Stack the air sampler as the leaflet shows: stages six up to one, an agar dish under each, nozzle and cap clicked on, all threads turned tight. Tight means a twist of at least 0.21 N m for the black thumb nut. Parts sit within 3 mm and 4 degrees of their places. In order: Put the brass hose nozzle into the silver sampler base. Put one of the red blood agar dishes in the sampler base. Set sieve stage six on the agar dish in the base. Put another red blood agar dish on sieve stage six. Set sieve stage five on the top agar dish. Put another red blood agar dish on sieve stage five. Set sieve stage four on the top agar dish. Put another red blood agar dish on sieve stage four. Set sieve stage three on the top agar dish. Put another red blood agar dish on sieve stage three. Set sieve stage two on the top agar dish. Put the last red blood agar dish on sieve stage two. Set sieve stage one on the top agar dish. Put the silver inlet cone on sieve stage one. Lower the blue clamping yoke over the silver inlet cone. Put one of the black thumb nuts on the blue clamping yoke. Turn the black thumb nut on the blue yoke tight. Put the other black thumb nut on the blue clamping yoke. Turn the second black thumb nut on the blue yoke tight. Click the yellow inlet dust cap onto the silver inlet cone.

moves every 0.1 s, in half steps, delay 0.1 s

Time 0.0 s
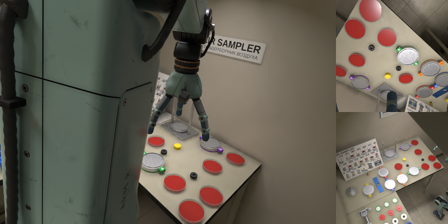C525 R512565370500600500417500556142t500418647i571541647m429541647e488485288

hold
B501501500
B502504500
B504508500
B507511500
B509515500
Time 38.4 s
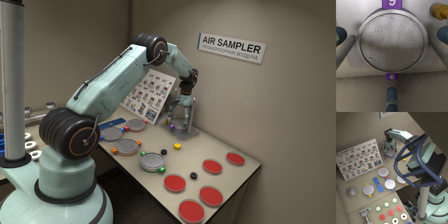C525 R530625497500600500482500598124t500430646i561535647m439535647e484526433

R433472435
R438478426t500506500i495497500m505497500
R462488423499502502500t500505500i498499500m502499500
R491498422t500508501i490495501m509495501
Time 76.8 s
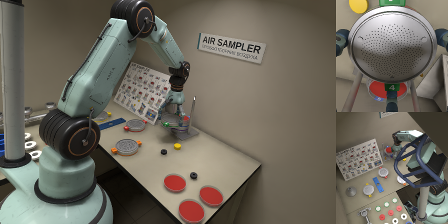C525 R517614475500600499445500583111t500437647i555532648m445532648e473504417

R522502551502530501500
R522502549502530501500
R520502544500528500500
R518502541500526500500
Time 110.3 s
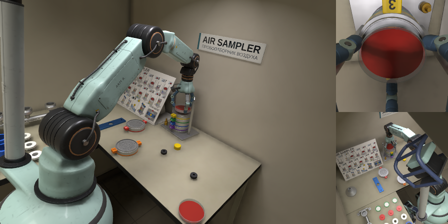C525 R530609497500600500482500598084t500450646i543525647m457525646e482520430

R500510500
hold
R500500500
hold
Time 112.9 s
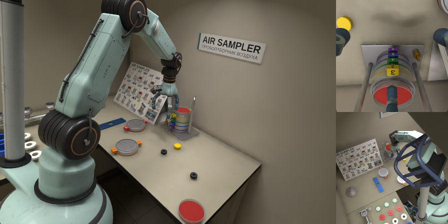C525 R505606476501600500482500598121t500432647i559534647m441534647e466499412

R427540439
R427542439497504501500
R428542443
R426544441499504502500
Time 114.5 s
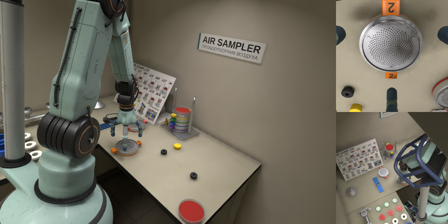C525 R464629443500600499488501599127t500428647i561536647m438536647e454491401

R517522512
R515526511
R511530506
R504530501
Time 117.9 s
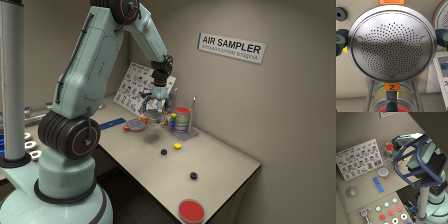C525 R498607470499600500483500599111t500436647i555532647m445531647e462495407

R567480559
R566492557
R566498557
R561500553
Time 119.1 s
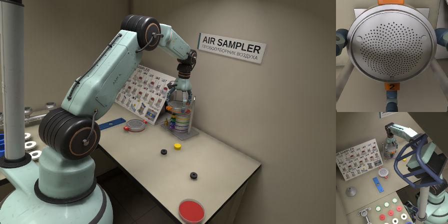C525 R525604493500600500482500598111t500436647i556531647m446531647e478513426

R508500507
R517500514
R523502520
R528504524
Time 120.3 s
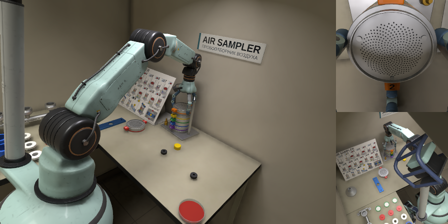C525 R533609500500600500482500598111t500436647i556531647m446531647e483524432

R500510500t501516501m518489500
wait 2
Rt501512501i484490501m514492501
Rt500504501i495497501m505497501
Rt500499500i501501500m499501500
Rt500497500i503501500m497502500
Rt500496500i504502500m496502500
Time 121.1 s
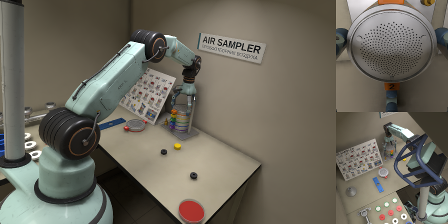C525 R533611500500600500482500598115t500434647i558532647m444532647e484524432

Rm497502500
Rt500497500i501501500
Rm498501499
Ri500501499m498501499
hold
Rm499501500
Ri501501500
Rt500501500
R500498500
R500486500
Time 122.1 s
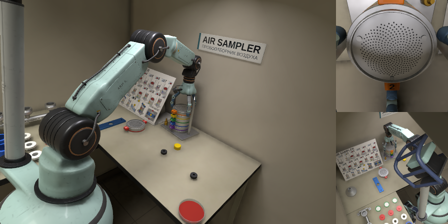C525 R533611500500600500482500598124t500429647i561535647m439535647e484524432

R498472499
R495460496
R488456490
R472468474
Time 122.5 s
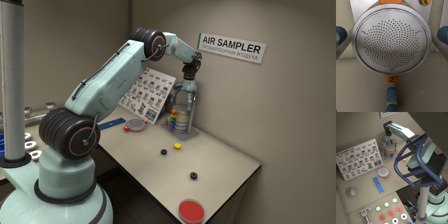C525 R533605500500600500482500598124t500430647i561535647m439535647e483522431

R456486461
R442494450
R439498441t500506500i495497500m504498500
R456502434499502502500t500505500i498499500m502499500
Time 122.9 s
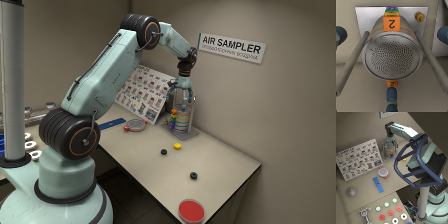C525 R524601492500600500483500598124t500430647i561535647m439535647e476511424

R479504426499504502500t500507500i491495501m509495501
R499504411500506500500t500507500i496498500m504498500
R509506398498508499500t500503500i496498500
R514506391497508501500t500499499i497499499m502499499
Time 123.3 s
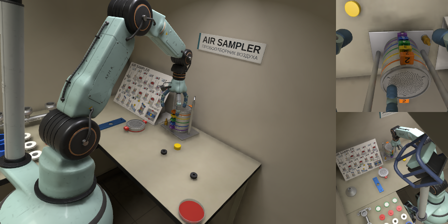C525 R518602476500600501485499599109t500438647i554531647m446531647e470501413

R514508389497508501500t500499500i497499500m503498500
R514508391500508500500t500501500i498499500m503498500
R514506391498508499500t500503500i496497500m504498500
R514506391498508499500t500510500i487492500m513493500
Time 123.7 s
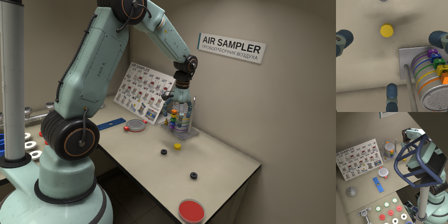C525 R521603451500600501491499600105t500438647i551530647m448530647e467494401

R514508391498508499500t500503500i496497500m504498500
R513516393498508499500t500499500i503502500m497502500
R514524391497508501500
R514532395498508499500
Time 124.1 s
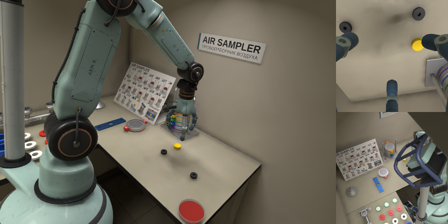C525 R523605427500600501497499600092t500443647i546526647m454527647e463490393

R514540397498508499500
R513544399498508499500i501501500
R513546401498508499500
R513546399498506499500
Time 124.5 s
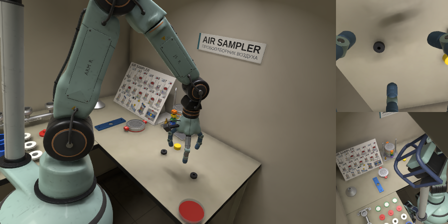C525 R526613405500600501504499600102t500441647i550529647m449530647e465490389

R514544397498506499500
R514544397498508499500
R513544401498508499500
R513540412498508499500
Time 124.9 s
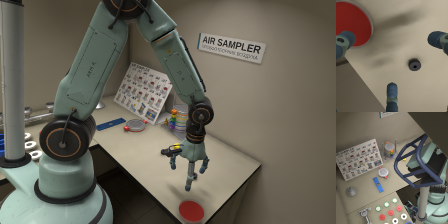C525 R528623382500600501509499600102t500441647i551529647m449530647e474492385

R511532426498506499500
R509524446498504499500
R505516464
R504508482
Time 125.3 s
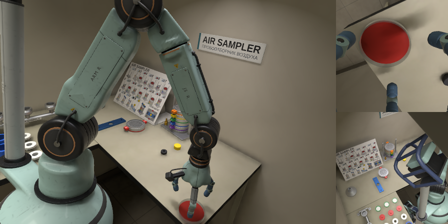C525 R530630366500600501513499599102t500441647i551529647m449530647e483496380

hold
hold
hold
R503512503
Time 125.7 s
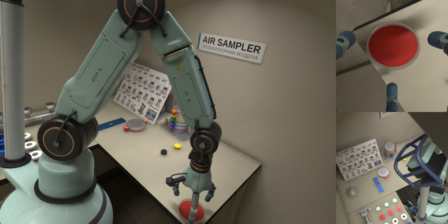C525 R530631364500600500514500599102t500441647i551530647m449530647e484496379

R506522506
R506530506498502499500
R505532504
R503530503
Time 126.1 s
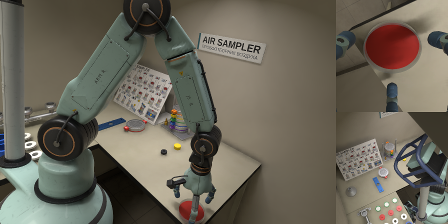C525 R531635365500600500514500599102t500441647i551530647m449530647e488498379

R500526500
R500514500
hold
hold
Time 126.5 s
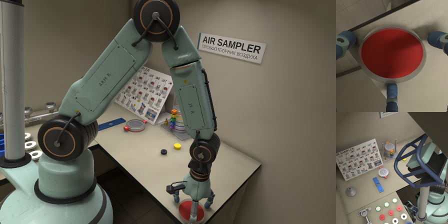C525 R532641365500600499514501599102t500441647i551530647m449530647e493501379

Rt500507500i496497500m504497500
Rt500513500i490494500m510494500
hold
Rt500498500i499500500m500500499
Rt500499500i495497500m505497500
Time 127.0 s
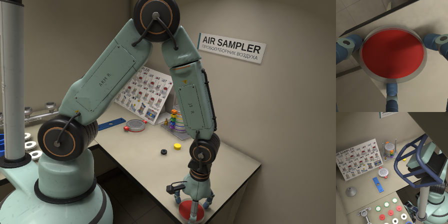C525 R532641365500600499514501599086t500450647i545526647m455526647e492501379

Rt500506499i487492498m513492498
Rt500514498i480488496m521488497
hold
Ri481491497m519491497
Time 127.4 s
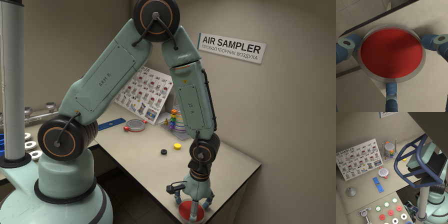C525 R532641365500600499514501599084t500449647i543524646m456524647e492501379

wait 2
R500486500
R498472506
R495462522500498500500
R494458540500496500500
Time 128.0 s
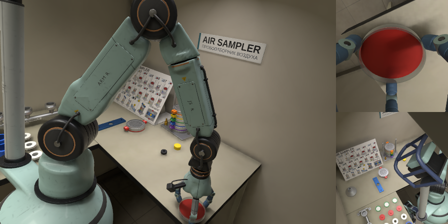C525 R532638365500600499514501599084t500449647i543524646m456524647e490500380

R490460566500494500500
R487464586500494500500
R484466596502492501500
R482466601502492501500
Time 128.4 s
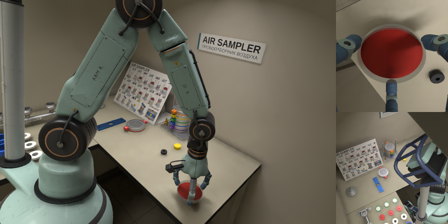C525 R530630376501600499511501599084t500449647i543524646m456524647e480495385

R484466602502492501500
R484464602502492501500
R484464604502492501500
R484464604502492501500
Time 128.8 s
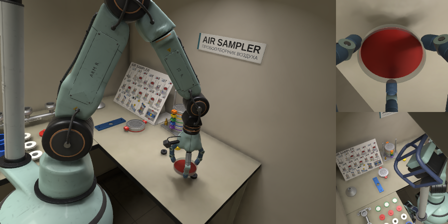C525 R526622401501600499505501600084t500449647i543524646m456524647e471492391

R484464602501492503500
R484466602501492503500
R484466602502492501500
R484464604502492501500
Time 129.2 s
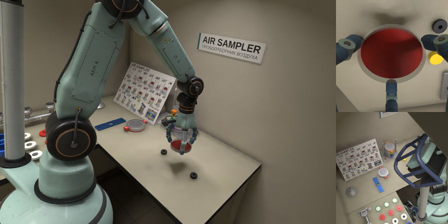C525 R523615420500600499500501600084t500449647i543524646m456524647e467492394

R482464603502492501500
R482466601502492501500
R484466602502492501500
R484464602502492501500
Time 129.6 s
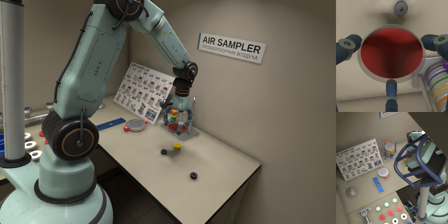C525 R520606445501600499493501600084t500449647i543524646m456524647e466493399

R484466602502492501500
R486466603502492501500
R497472602502492501500
R508482601500494500500
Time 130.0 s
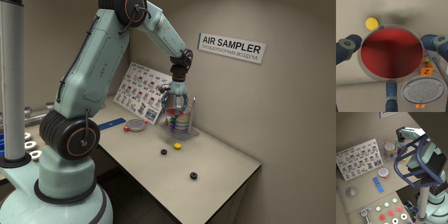C525 R517600465501600499488501599084t500449647i543524646m456524647e467497408

R523496591500494500500
R537506581502496501500
R546514567
R546518552
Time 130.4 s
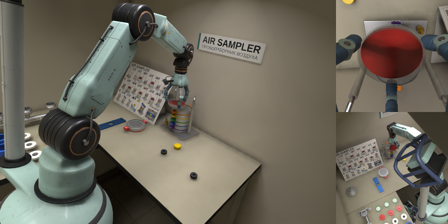C525 R521597488500600499483501598084t500449647i543524646m456524647e474507421

R538518537
R526512523
R513506511
hold
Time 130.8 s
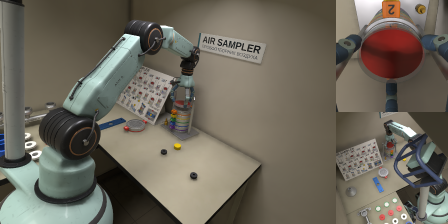C525 R530600497500600499483501598084t500449647i543524646m456524647e480518429

hold
hold
R502510501501498498500
R502520501
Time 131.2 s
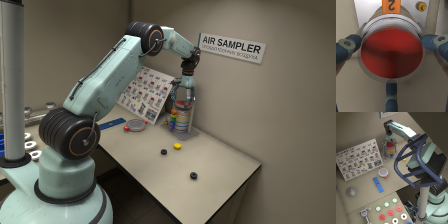C525 R530601497500600500483500598084t500449647i543524646m456524647e481518429

R500524500
R500520500
R500510500
hold
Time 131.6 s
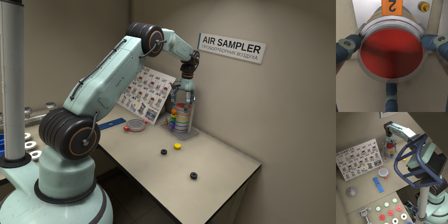C525 R530605498501600500482500598084t500449647i543524646m456524647e481519429

hold
Rt500506500i490496499m510496499
Rt500501500i500500501m500500501
Rt500498500i502501500m498501500
R500502500t500496500i503502500m497502500
R500502500t500493500i506503500m495503500
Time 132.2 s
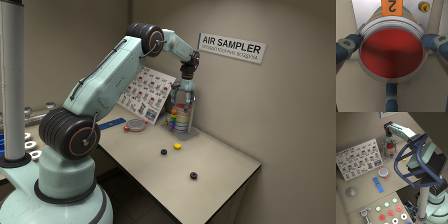C525 R530605497501600500482500598087t500448647i544525647m455525647e481519429

Rt500495500i505503500m496503500
Rt500498500i503502500
hold
hold
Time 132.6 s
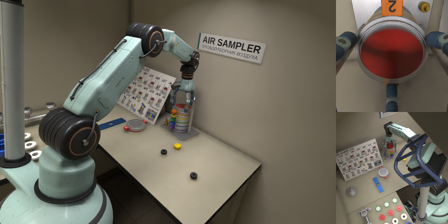C525 R530606497501600500482500598098t500443647i549528647m451528647e481519429

hold
R498486499
R497472497
R489460488
R476454478
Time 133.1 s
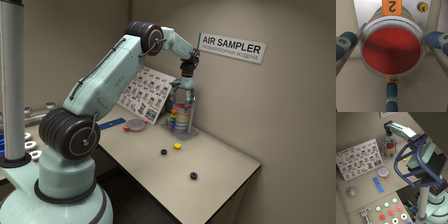C525 R530602497501600500482500598098t500443647i549528647m450528647e480518429

R455458463
R438468451t500494500i505503500m495503500
R428486456t500486500i513508500m488507500
R422504467498498499500
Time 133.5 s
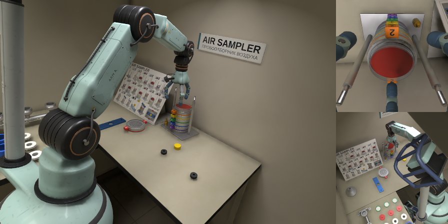C525 R519594489501600500482500598104t500440647i552529647m448530647e473507421

R421528485498496499500
R422548502499496502500
R420560514t500499500
R419566518499496502500
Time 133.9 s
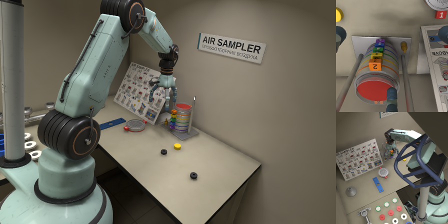C525 R502601486501600500479500598126t500429647i562536647m439535647e466501416

R421564517
R419566518500496500500
R421564519502496501500
R421566517501496503500
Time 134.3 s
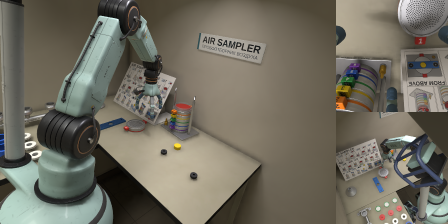C525 R484615490502600500477501597127t500429647i562536647m439535647e462503421

R433556514499496502500
R441548513
R457534509502498501500
R473522506
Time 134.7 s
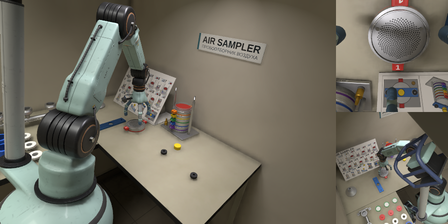C525 R470627494501600499474501597127t500429647i562536647m439535647e458507428

R487510502
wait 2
R502500501
hold
R503504503
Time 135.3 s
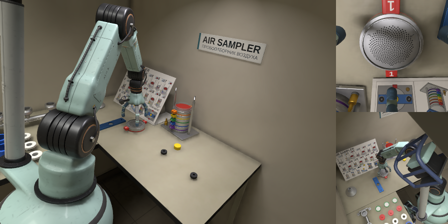C525 R467629494501600500474500597127t500429647i562536647m439535647e457508430

R510512507499500502500
R513520511
R515528511
R510530509
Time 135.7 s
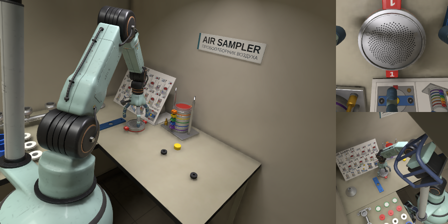C525 R469631495500600500474500597127t500429647i562536647m439535647e458510432

R505530506
R502528501
R500526500
R500520500
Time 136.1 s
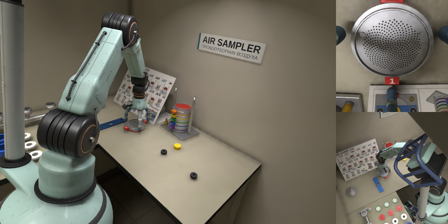C525 R471638497500600500474500597127t500429647i562536647m439535647e459514436

hold
hold
Rt500507500i496498500m504498500
Rt500512500i491495500m510495500
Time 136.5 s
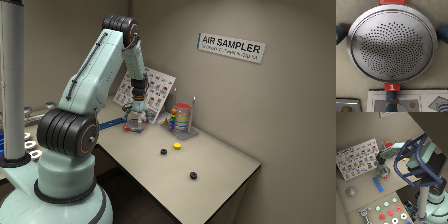C525 R471640497500600500474500597127t500429647i562536647m439535647e460515437

Rt500511500i491495500m510495500
Rt500501500i500499500m501500500
Rt500503501i492495501m507496501
Rt500510502i483489502m516490502
Rt500515501i477487501m521487501
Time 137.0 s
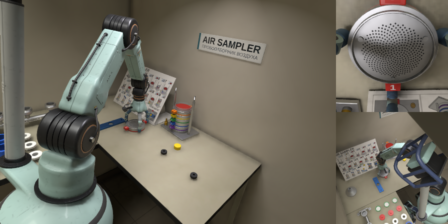C525 R471640497500600500474500597113t500436647i557533647m445532647e459515437

hold
Rt500515500m520489500
Ri480488500
hold
R500498500
R500486500
R503470499
R515450492
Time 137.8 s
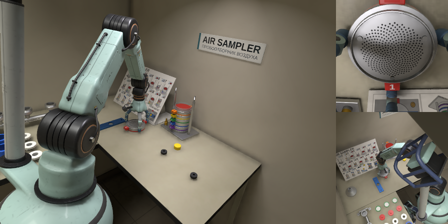C525 R471640497500600500474500597111t500436647i556532647m446531648e459515436

R532436485
R549428478499502502500
R563422472500504500500
R571420468498506499500
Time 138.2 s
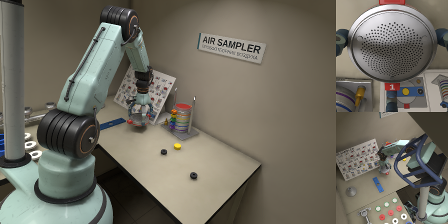C525 R477626494500600500475500597111t500436647i556532647m446531648e461508429

R571420468
R570420470500504500500
R572418471500504500500
R575426476498504499500
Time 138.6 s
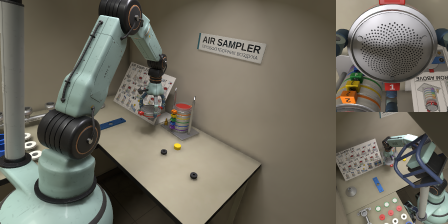C525 R493609487500600500478500598111t500436647i556532647m446531648e463501418

R580436486498504499500i480487501
R585456504500504500500
R581480522
R575500536
